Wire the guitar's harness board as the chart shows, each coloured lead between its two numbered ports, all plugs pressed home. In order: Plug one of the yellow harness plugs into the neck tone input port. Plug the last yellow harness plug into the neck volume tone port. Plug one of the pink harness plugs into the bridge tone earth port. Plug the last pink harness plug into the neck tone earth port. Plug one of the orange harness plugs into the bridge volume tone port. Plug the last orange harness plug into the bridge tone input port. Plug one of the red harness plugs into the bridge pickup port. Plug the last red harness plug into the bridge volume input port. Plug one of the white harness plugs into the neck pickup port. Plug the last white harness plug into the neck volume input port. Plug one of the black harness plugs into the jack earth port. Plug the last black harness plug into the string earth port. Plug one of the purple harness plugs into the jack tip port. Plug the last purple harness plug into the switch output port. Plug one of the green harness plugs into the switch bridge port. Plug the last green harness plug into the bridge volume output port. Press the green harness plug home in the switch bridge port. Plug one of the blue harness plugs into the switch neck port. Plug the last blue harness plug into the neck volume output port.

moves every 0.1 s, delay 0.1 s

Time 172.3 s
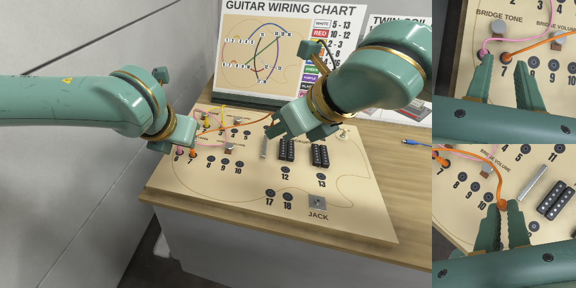C543 R531570331468582548582500557010e617526279 L484581338518581555595500468026e404533293 E500543

L488467516
L486466518502500500503
L486466519502501499500
L487465519502501499500
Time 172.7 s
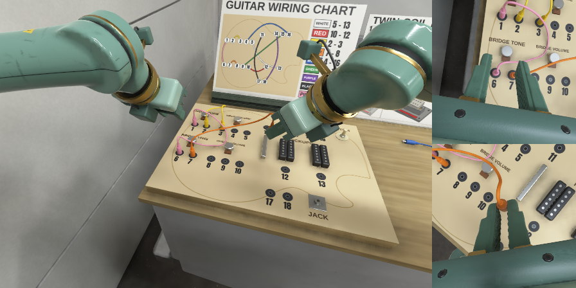C543 R531570331468582548582500557010e617526279 L479567346520580557595500467029e400527290 E500543

L488465519502501499500
L488468518502501499503
L490473515502501500500
L492478512502500500500
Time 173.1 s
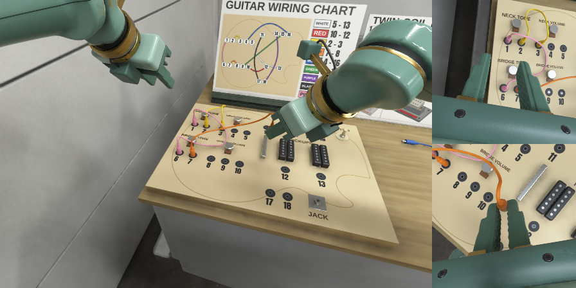C543 R531570331468582548582500557010e617526279 L474552354522578559594499466032e399524288 E500543

L494484509
L496489506501500500500
hold
hold
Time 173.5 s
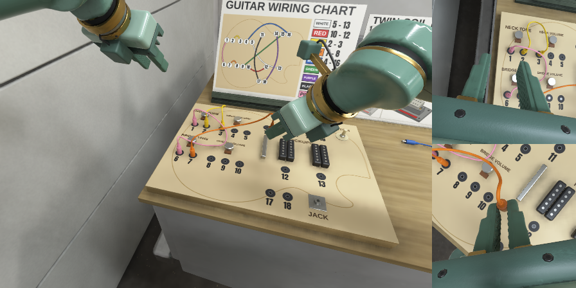C543 R531570331468582548582500557010e617526279 L471546358522577560594500465032e399522288 E500543

hold
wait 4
R497500501500501500500
R494501502500503500500
R490503505500505500500
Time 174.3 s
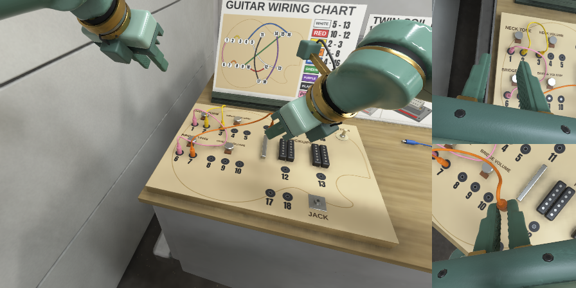C543 R530570331468582548583500556010e616526280 L471547358522577560594500465032e399521288 E500543

R486504508500507500500
R480505511500509500500
R476506513501512500500
R474507514501513500500
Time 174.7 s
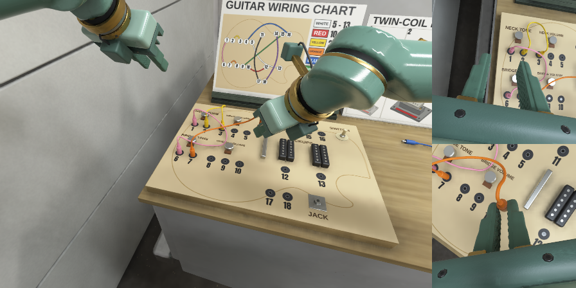C543 R524572335473582550588500547010e609525286 L471547358522577560594500465032e399521288 E500543

R474508514500513500500
R474508514500513500500
R474508513501513500500
R475509509501512501500
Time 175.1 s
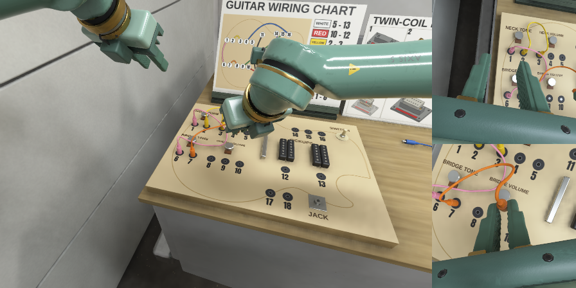C543 R513576341484582555596500529010e593524295 L471547358522577560594500465032e399521288 E500543

R478511506500511501500
R483513501500510500500
R486515497500509500500
R490516492501508500500
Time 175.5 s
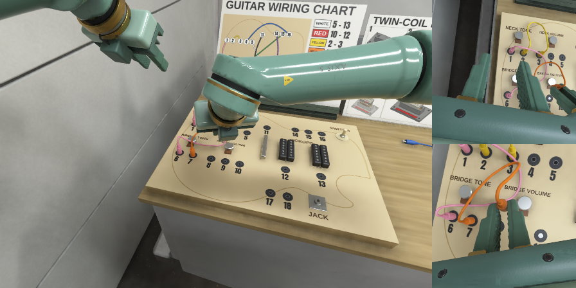C543 R504581344493582557599500512010e578525300 L471547358522577560594500465032e399521288 E500543

R493516488501507500500
R494514488500506500500
R496512490499504500500
R497508492500503500500
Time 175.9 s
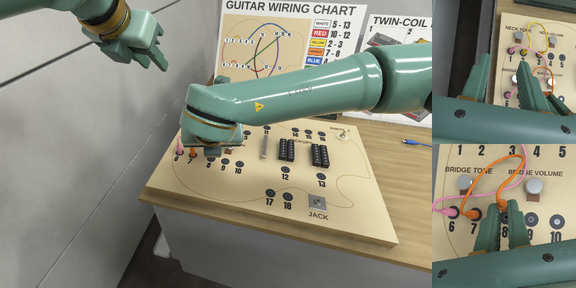C543 R500588340499582558600500501010e571527302 L471547358522577560594500465032e399521288 E500543

R498505494500502500500
hold
hold
hold
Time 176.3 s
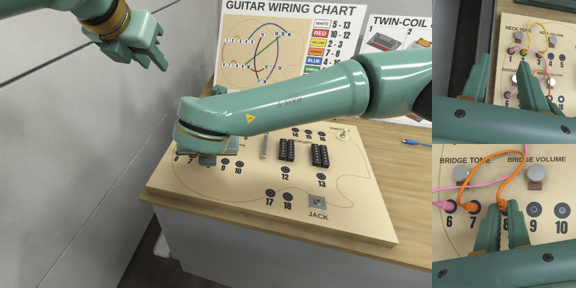C543 R499591338501582557600500498010e569528302 L471547358522577560594500465032e399521288 E500543

R501501499
R502502499
R502503499
R501504500
R500504500
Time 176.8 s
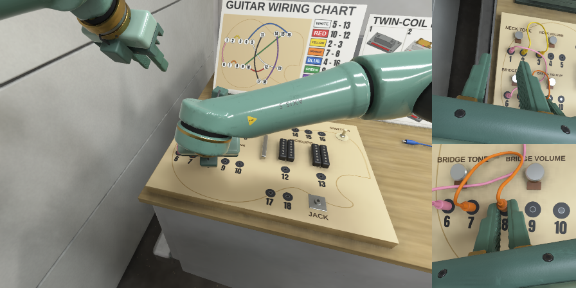C543 R500592338501582557600500498010e569528302 L471547358522577560594500465032e399521288 E500543

R500502499
R500502499
R500502499
R500502499
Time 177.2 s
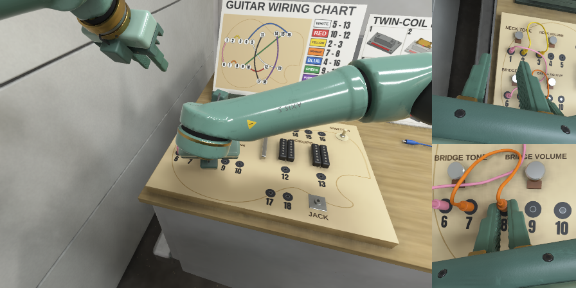C543 R500593338501582558600500498010e569529302 L471547358522577560594500465032e399521288 E500543

R501502500
R501502500
hold
hold
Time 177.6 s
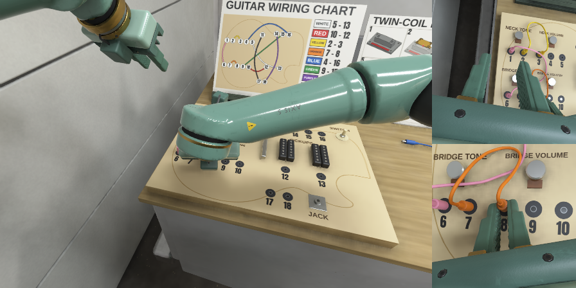C543 R500594338501582558600500498010e569530302 L471547358522577560594500465032e399522288 E500543

R501503499
R501504499
R500505499
R500506499
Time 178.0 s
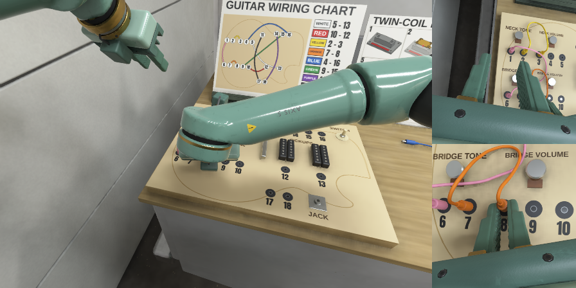C543 R500594338501581558600500498010e569530302 L471547358522577560594500465032e399522288 E500543

R501507499e498499500 L500500500
R501508500
R501507500
R501507500
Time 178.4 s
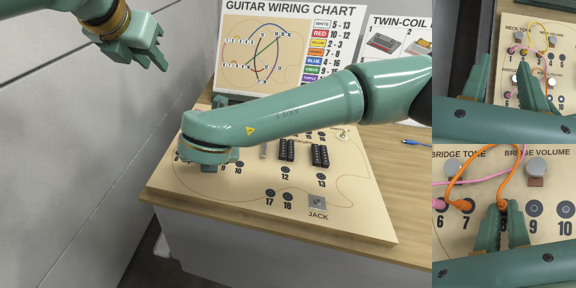C543 R500596338501581558600500498010e568530303 L471547358522577560594500465032e399522288 E500543

hold
hold
R501505500
R501503499
R501501500
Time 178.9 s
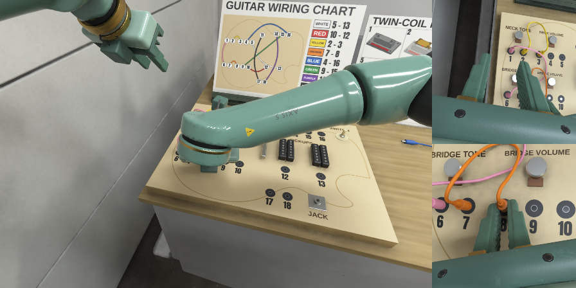C543 R499596338501581559600500498010e568530303 L471547358522577560594500465032e399522288 E500543

R501500500
R501499500
R501498500
hold
